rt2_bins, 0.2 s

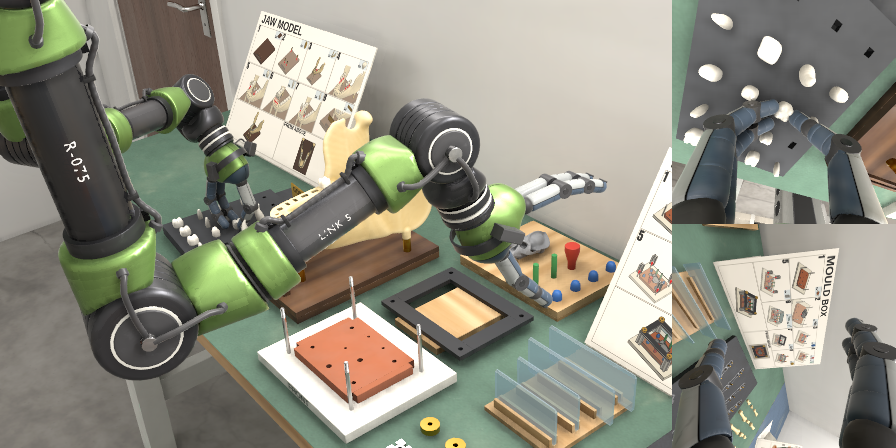R 586 -334 261, 86 -18 -48, 49 -1 87, 126, tips 0 -75 146, 12 74 147, -12 74 147. L 492 368 38, 0 0 -100, 33 -94 0, 13, tips 0 14 146, 12 -14 146, -12 -18 147. Base. Camera -93 -938 809, 45 74 -49, 82 -57 -10

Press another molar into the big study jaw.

0 128 128 128 128 128 128 0 128 128 128 128 128 128 128 128 128 128 128 128 128 128 128 255 128 126 127 128 129 127 128 128 128 128 128 128
